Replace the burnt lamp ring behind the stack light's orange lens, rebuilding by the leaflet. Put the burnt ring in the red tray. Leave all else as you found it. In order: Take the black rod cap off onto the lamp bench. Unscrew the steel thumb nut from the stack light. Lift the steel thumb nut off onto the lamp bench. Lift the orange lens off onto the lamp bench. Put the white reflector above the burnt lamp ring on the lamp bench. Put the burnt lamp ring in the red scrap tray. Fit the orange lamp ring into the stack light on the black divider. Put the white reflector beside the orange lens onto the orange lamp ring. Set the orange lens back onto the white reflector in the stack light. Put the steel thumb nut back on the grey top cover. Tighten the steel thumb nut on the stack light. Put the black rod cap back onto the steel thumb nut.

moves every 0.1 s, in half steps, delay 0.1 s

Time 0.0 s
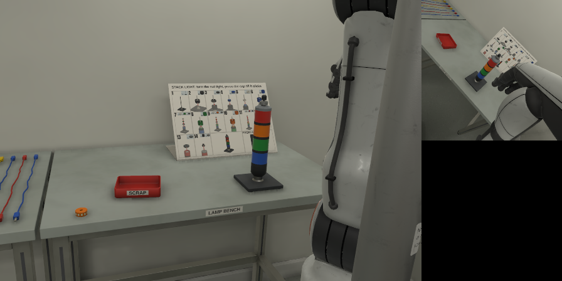C517 R593532470500600500440500580136t521485675i530648677m506649678r482650673l460647646e553482367

hold
Ri499500500m500498500
Ri497500500m500473498r500485502l500497502
Ri494500500m501437479r501441491l502469509
Ri493500499m502424446r502417458l509424494
Rm503448440r503433425l510416454
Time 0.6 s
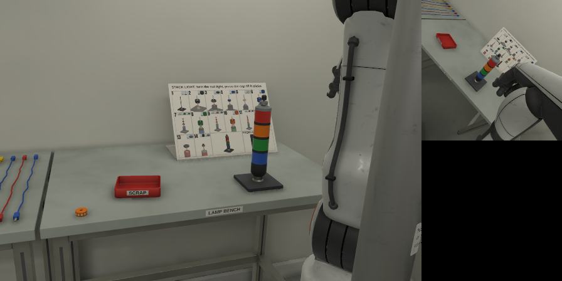C517 R593532470500600500440500580125t521485675i526648677m506614673r482623674l461636651e553482367

Rm502480459r502472437l506449436
Rm501496485r501496469l501488453
Rm500499492r501500493l500501483
Ri500501500m500500494r501500497l501501493
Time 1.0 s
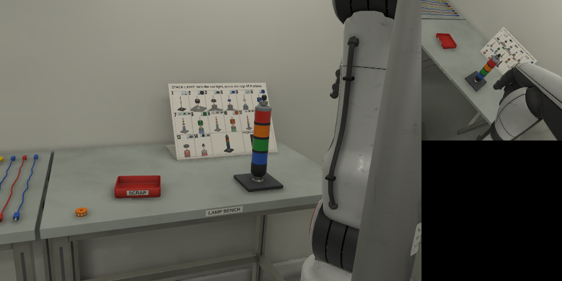C517 R593532470500600500441500580097t521484675i522643678m509562612r485557597l469554592e553482367

R492500508500498500500t500506501i500496500r500500498l501501495
R481498519500494500500t500511501i500490500
R464496540500488500500t500514501i500488500
R447494560500482500500t500513500i500489500
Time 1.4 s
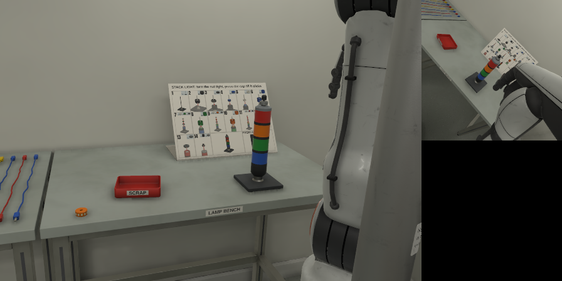C517 R592532472500600499439500579087t522491676i522637678m509562606r486557594l470555585e554482367

R437494573500476500500t500512500i500488500
R430494579502474500500t500512500i500489500
R428496581504472502500t500512500i500489500
R428496583504470502500t500511500i500489500
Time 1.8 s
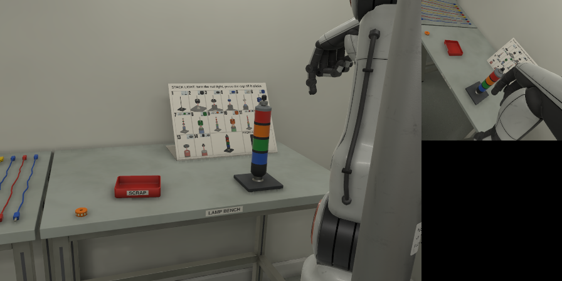C517 R579531486501600498426502568063t522508677i522621678m509562606r486557594l470555585e562481377

R430496581502470502500t500510500i500488500
R428496581502468502500t500510500i500488500
R428498581504466502500t500510500i500488500
R430500579504468502500t500510500i500488500
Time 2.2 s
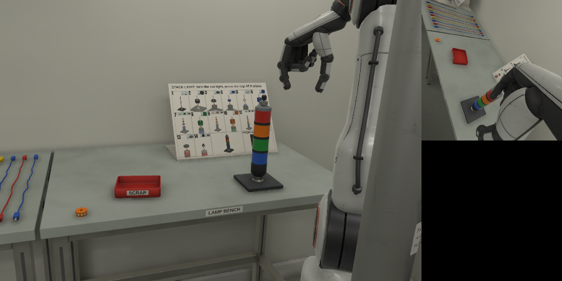C517 R563530504501600498413502548041t522521677i522606678m509562606r486557594l470555585e567483396

R430502579504478502500t500510500i500487500
R432506577502488502500t500510500i499494500
R445510560502494504500t500511500i500495500
R464514538504496502500t500500499i500496499
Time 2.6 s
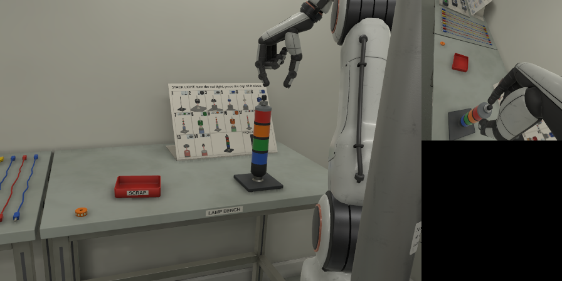C517 R548531522501600499405502532022t522534677i522592679m509562605r486557594l470555585e567490417

R483510519504498502500t500502499i501492498m500500498r500500498l500500499
Rt500502500i500499500m500501500r500501500l501500500
Rt500503501m500500501r500500501
Rt500503501i499503501m500500501r500500501l500500501
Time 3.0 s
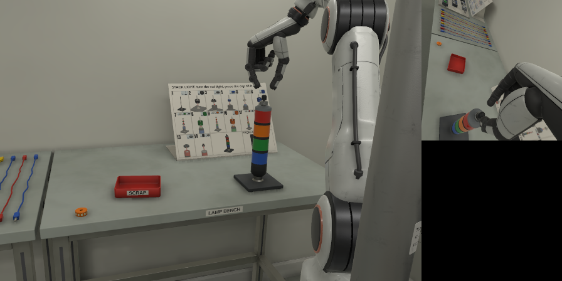C517 R542533528500600499405501530014t522539676i523587677m509562604r486557593l470555584e567493423

R500498498t500502500i500499500
Rt499503500i499501500
hold
Rt500501500
hold
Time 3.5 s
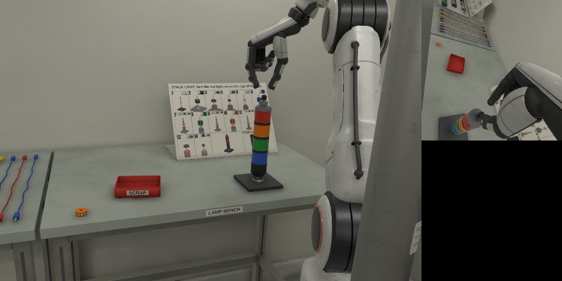C517 R542533528500600500405500530012t521543677i522589678m509562605r486557594l469555585e567493422

R500496496
hold
hold
R502502496
R504518498
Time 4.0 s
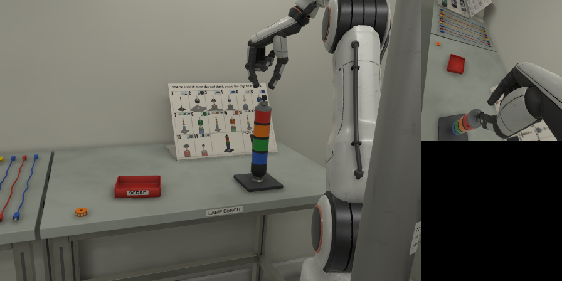C517 R543533527500600500405500530011t521543677i522590678m509562605r486557594l469555585e567493422

R506534500
R504538500i501500500m499500500
R502532498
R500518498
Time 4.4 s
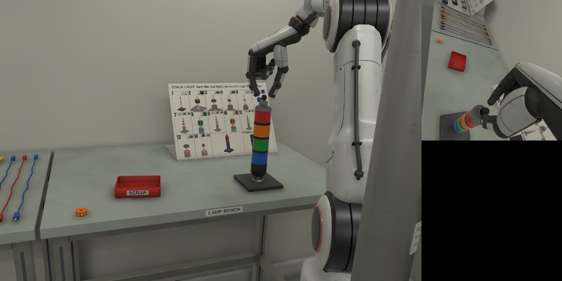C517 R543540528500600499405500530011t521543677i522589678m508562606r486557594l469555585e567492421

hold
hold
R500498496t500503500i500497500
Rt500505500i501495500
Rt500505500i501495500
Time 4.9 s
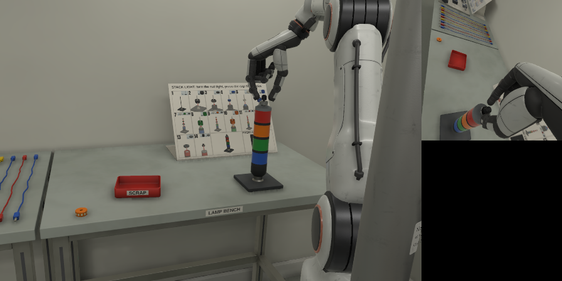C517 R543542528500600500405500530010t522544677i523589678m508562606r486557594l469555585e567492421

Rt500505500i501495500
Rt500505500i500495500
Rt500501500i499499500
R500498498t500506498i499494498m501500498r500500498l501500498
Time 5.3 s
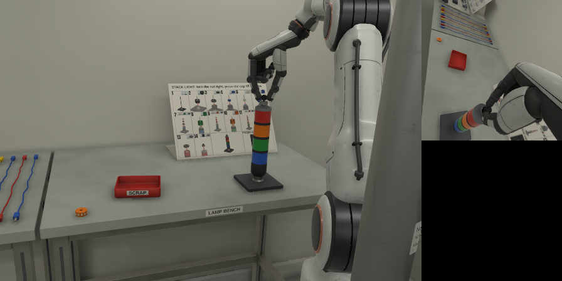C517 R543542528500600500405500530002t522549677i524583679m508562606r486557594l469555585e567492421

Rt501512496i501488496m501500495r500500496l501501496
Rt501516494i502485494r500500496
Rt501515495m500500495r500500496l501501496
Rt501516495i502484495m500500496r500500496l501501496
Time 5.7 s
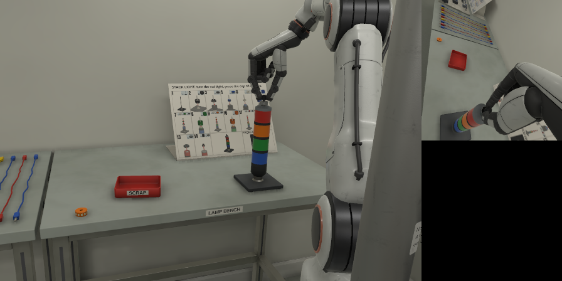C517 R543542528500600500405500530000t521550676i523581678m509562601r486557590l470556582e567492421

Rm500500496r500501496
Rm500500496r500501496l500501497
Ri503485494m500500496r500501496l500501497
Rm500500496r500501496l500501497
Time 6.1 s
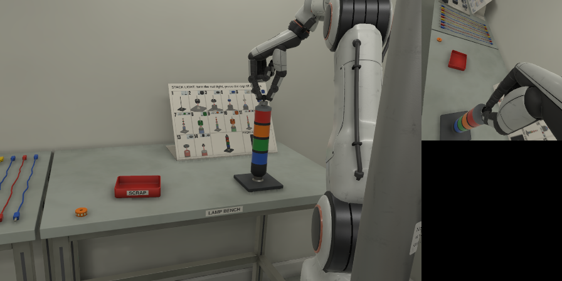C517 R543542528500600500405500530000t521550676i523580678m509563596r486558585l470557577e567492421

Rt501517495m500500496r500501496l500501497
Rm500500496r499501497l500501497
hold
R500494498m500501498r499502499
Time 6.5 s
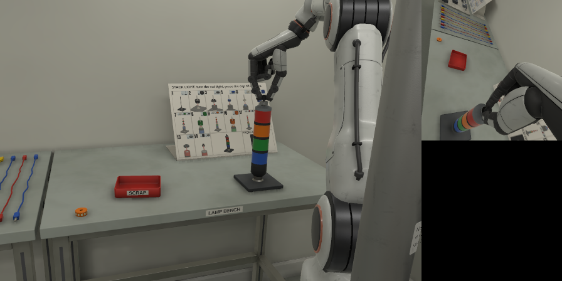C517 R543542528500600500405500530000t521551676i523581678m509563591r486559580l469559573e567492421

R500490498
R500486498
R500484498
hold
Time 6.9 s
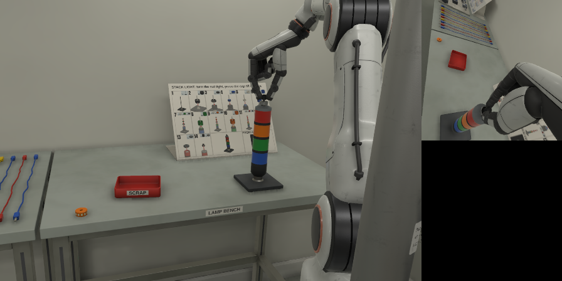C517 R543541528500600500405500530000t521551676i523581678m509564589r485560580l469559572e567492421

hold
hold
hold
R496484498500504500500t502515495i502485495r500501499
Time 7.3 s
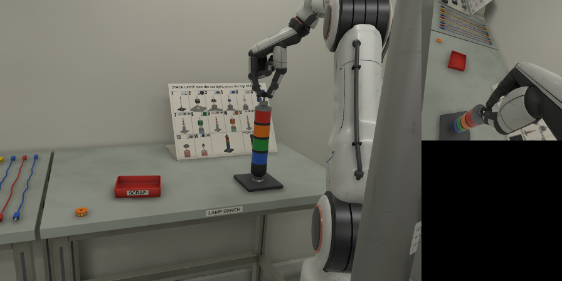C517 R543540528500600500405500530000t521551676i523581678m509564589r485560580l469559572e567492421

R488476499500512500500t502514496i502487496
R468484503502524500500t501513496i501488496
R450500508502534500500t501512497i501488496
R437514511502544500500t501511497i501489496
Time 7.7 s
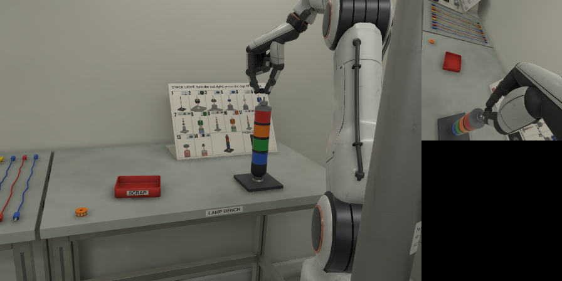C517 R542537528500600499407500537000t521551676i523581678m509564589r486561579l469559572e565491419

R429526513504554500500
R421536512504556500500
R419544514504552500500t502510497i502490497
R427556515506548500500
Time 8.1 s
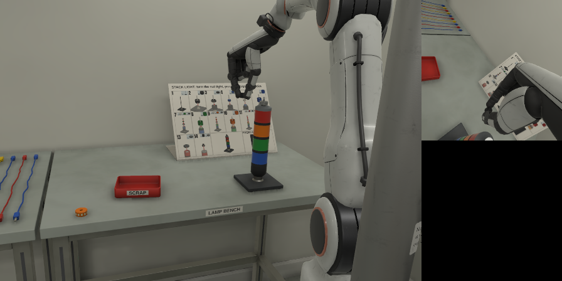C517 R525543531500600499429501571001t521551677i523581678m509564589r486561579l469559572e560487410

R437566511506546500500t501510497
R450572508506544500500
R458578506504544500500
R470576505504542500500
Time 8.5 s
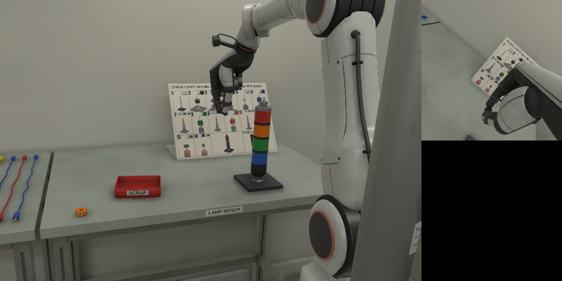C517 R511557535500600499458501591001t521551676i523581678m509564589r486561579l469559572e555486407

R480568503504542500500
R484560501504544500500
R486560499504546498500
R488566499502546498500
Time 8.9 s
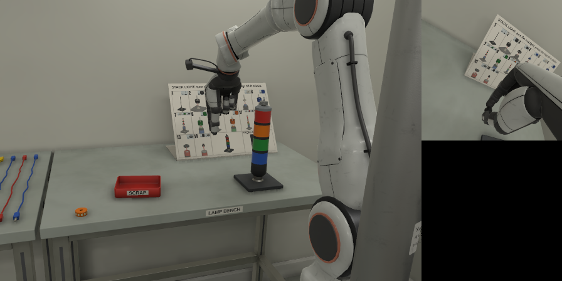C517 R506573536499600500490500600001t521551676i523581678m509564589r486561579l469559572e551487408

R490576500502548498500
R492586502502554498500
R494594500502556498500
R496594500502552498500
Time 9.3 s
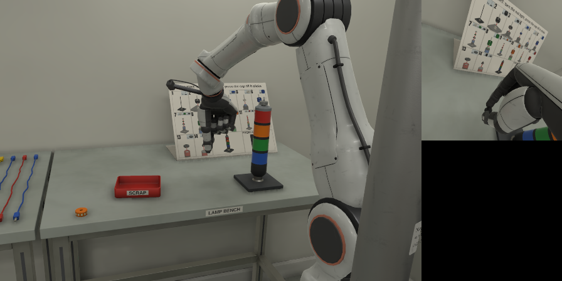C517 R504589536500600501528499596001t521551676i523581678m509564589r486561579l469559572e544491415

R498578500500538498500
R500558498500518498500
R502536498
R502522498
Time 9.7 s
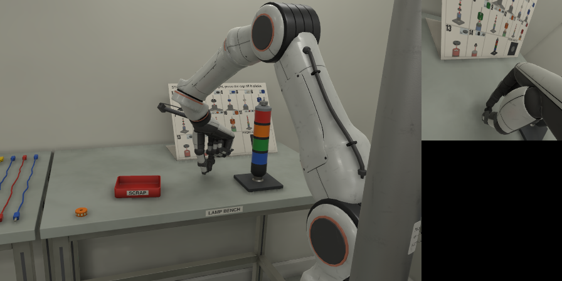C517 R503606536501600501554498584001t521551676i523581678m509564589r486561579l469559572e536498423

R502512498
hold
hold
Rt501507498i501492498
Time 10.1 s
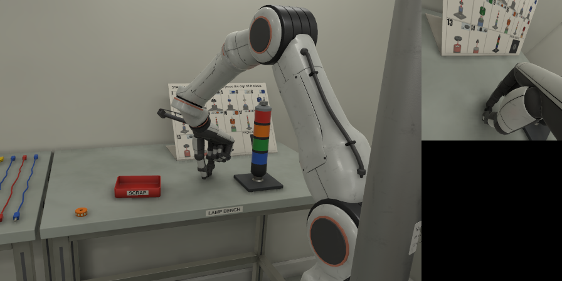C517 R503609536501600502554498584000t521551676i523582678m509564589r486561579l469559572e536498424

Rt500503499i500497499
Rt500499500i500500499
Rt500499500i500501500
Rt500498500i500501500
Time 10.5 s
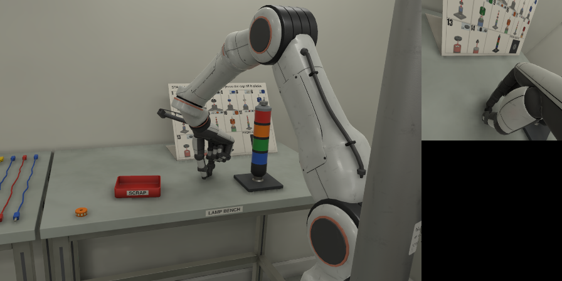C517 R503609536501600502554498584001t521551676i523582678m509564589r486561579l469559572e536499424

Rt500497500i500502500
Rt500494500i499505499m500500502r500499501l500499501
Rt500493501i499506500m500499507r500498506l501498505
Rt501492501m500499505r500498505l500498504
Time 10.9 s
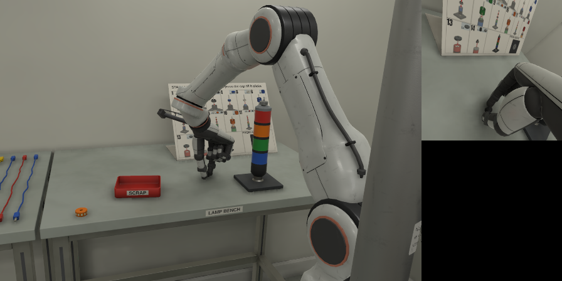C517 R503609536501600502554498584004t521549676i523585678m509564590r486560579l469559572e536499424

Ri499501500m500499509r500498509l501498508
Rt500491501i499501500m499501506l501499505
R500490498t500490501i499503500m499501505r500499506l501500504
R500474498t500490501m500500503l500500502
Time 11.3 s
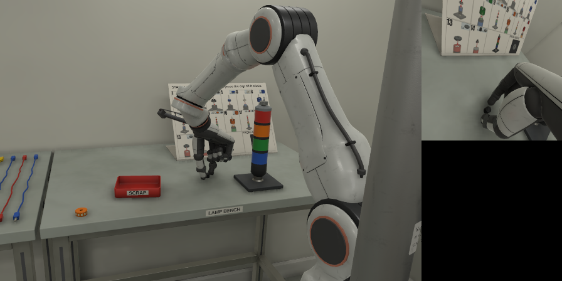C517 R503609536501600502554498584011t522544676i522590678m509562600r486557589l469556581e536499424

R502450498t500498500i500501500m500500503r500500503l500500502
R502436498t500504500m500500503l500500502
R502442500l501500502
R502460498m500499502l501499501
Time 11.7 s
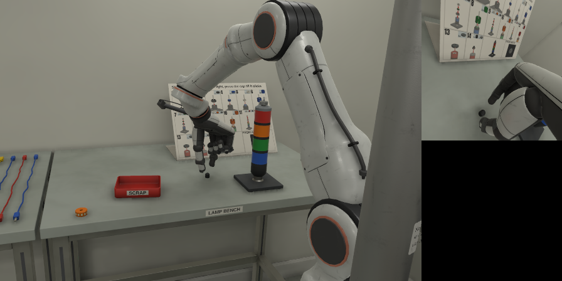C517 R503600536501600502553498584020t521537677i522593678m509563603r486557593l469556583e537496421

R502480498l501499501
Rt500501500
R500498500
hold
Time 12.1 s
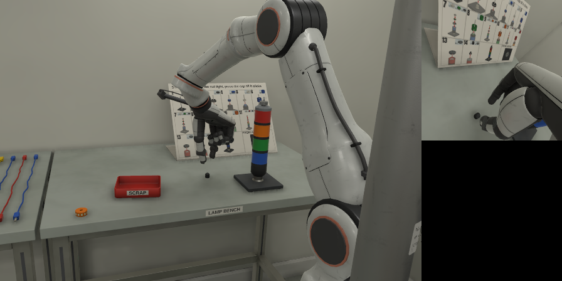C517 R503595536501600502553498584016t522540677i522593678m509562605r486557594l470555585e538495420

hold
Rt499495501i500507502m499500505
Rt499479503i500524503m498505527
Rt499460501i503539501m497533558
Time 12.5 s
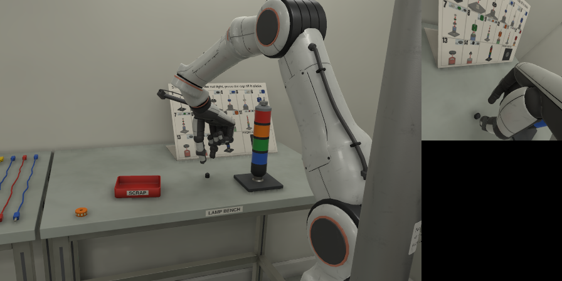C517 R503595536501600502553498584021t521537678i522598680m509561609r486557594l470555585e538495420

Rt501455498i506542497m498565561
R502498498t501466495i509529496m501578538
Ri509515497m503547511
Rm503524501
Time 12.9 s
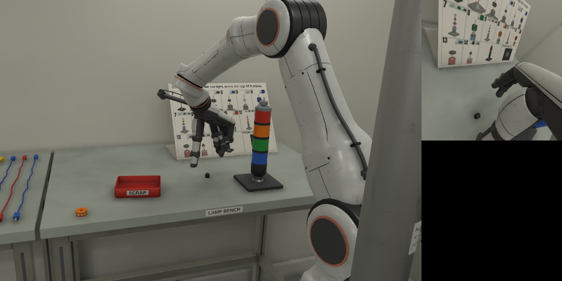C517 R503595536501600502553498584132t522487676i530646678m507636678r486557594l470555585e538495420

hold
Rm500505500
hold
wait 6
R502482498t500511502i500495501m500495500
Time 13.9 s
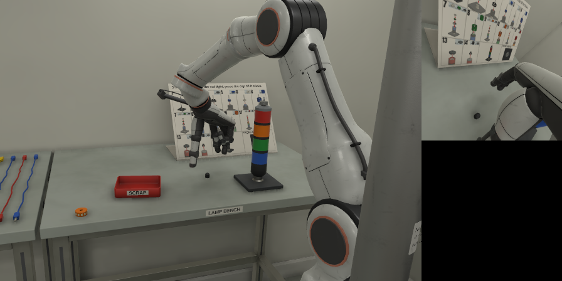C517 R503595536501600502553498584136t521484675i534648677m509649678r486557594l470555585e538495420

R502462498t500517502i500489501m500489500
R506432496t500516501i500490500m500488500
R512412497t500511500m500488500
R520396495t500511500i500494499m500488500
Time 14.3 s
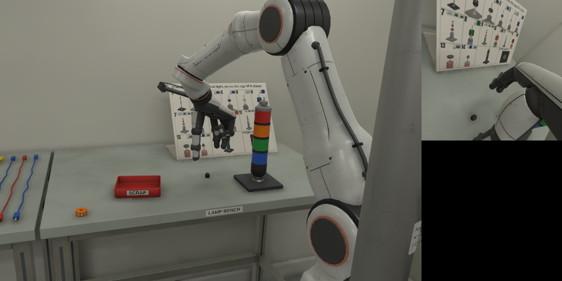C517 R504587536501600502553498584115t522500677i533635679m509639678r486557594l470555585e539494418

R528396491498502500500t500514500i500490499m500488500
R537398490498510500500t500513500i500489500m500488500
R545400490500520500500t500510500i500489500m500488500
R553406488500524500500t500509500i500487500m500488500
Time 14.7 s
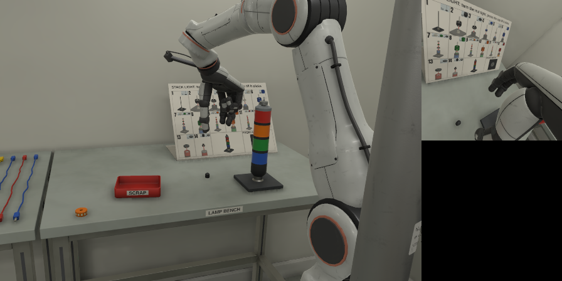C517 R509565535501600502556498583087t522516677i533625678m509623678r486557594l470555585e544490413

R561410485498526500500t500508500i500488500m500488500
R567418483498526498500t500508500i500488500m500488500
R571422483498526498500t500508500i500488500m500488500
R575428483498530500500t500509500i500488500m500488500
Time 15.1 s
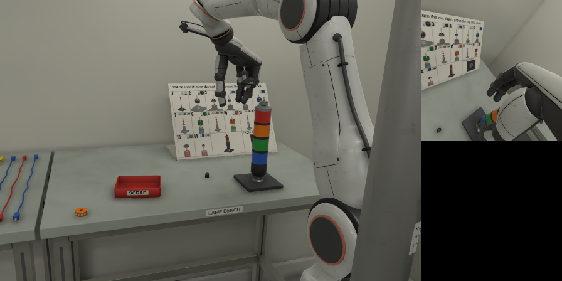C517 R522545532500600502571498570060t522526677i533609678m509607678r486557594l470555585e547488410

R577436484498534500500t500509500i500489500m500495500
R567458485496540500500t500503500i500495500m500495500
R553480486496544500500t500503500i500497500
R536504492496550498500m500498500
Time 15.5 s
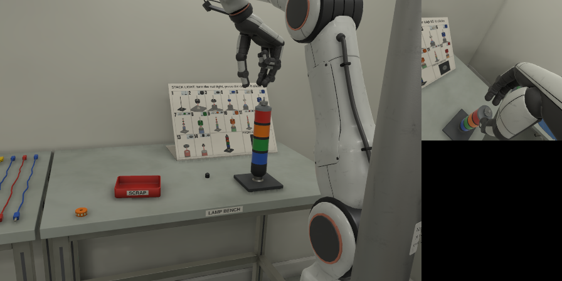C517 R537531529499600502587500550039t522536677i533595678m509597678r486557594l470555585e549489412

R526518495496554498500t500507498i500496499m500498499r500500498l500501498
R516530499496550500500t500502500i500499500m500499500r500500501l500501500
R508532498498540500500m500500501r500500501l500500501
R504522498498524498500m500501501
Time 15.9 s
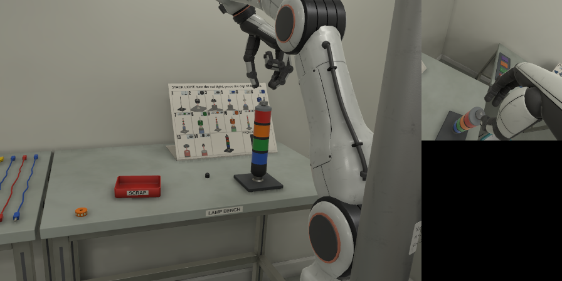C517 R543534527499600501599501515031t522541676i533593678m509593677r486557593l470556584e546494422

R502510498
hold
hold
hold
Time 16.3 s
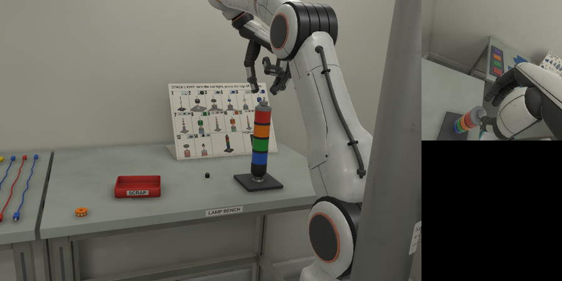C517 R544537527500600500600500504034t521539677i533594678m509594678r486557594l470555585e545497426

hold
R498518496
R496536496
R498540498
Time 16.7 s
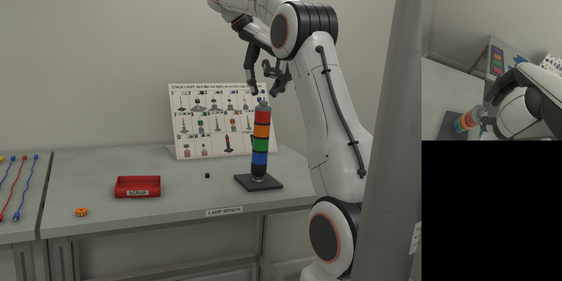C517 R543540527500600500600500504034t521539677i533594678m509594678r486557594l470555585e545497426

R500532498t500504500i500497500m500496500
R502518498t500506500i500495500m500494500
Rt500506500i500495500m500494500
Rt500505500i500494500m500494500
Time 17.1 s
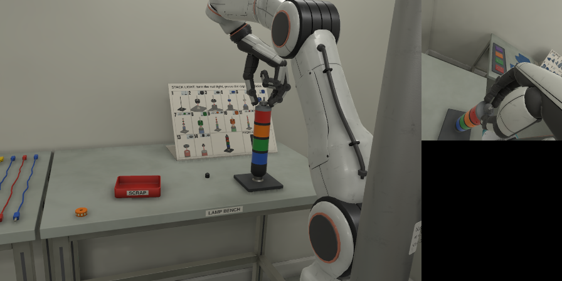C517 R543546527500600500600500504025t522543677i533590678m509590679r486557594l470555585e546496424

R500498498500494500500t500505500i500495500m500495500
R500498498500470500500t500503499i500498500m500497499r500500499l500500499
R500498496500444500500t500508497i499497498m500496497r500501497l501500497
R500498496500432500500t501512496i499495498m500495497r500500496l501501496
